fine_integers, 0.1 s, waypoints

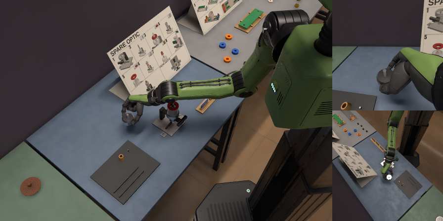R 553 -271 103, 48 37 -79, 61 -79 0, 30, tips 15 15 124, 15 75 126, 6 45 63, -10 42 56. Base. Camera 484 512 1157, -7 -60 -79, -99 11 0
55325,-27061,10306,-26456,-8984,-8961,2955,1481,1511,12426,1531,7469,12551,629,4462,6333,-981,4221,5631,0,0,0

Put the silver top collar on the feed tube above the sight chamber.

55318,-27121,13855,-26450,-8952,-8939,1419,1583,3385,12130,1706,5701,12221,630,4465,6324,-979,4224,5624,47,0,9
